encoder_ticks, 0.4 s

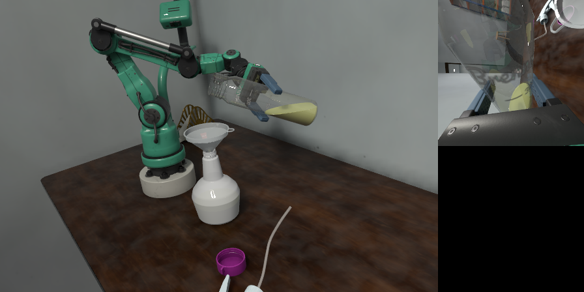R joints -9 -23 115 -67 68 -29, 290 -109 239, 50 -79 -37, -48 11 -87, 55. Camera 357 -845 463, -22 90 -38, 97 19 -13
1947,1787,3353,1289,2825,1713,55

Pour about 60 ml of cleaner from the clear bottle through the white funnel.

1955,1749,3365,1261,2766,1849,45
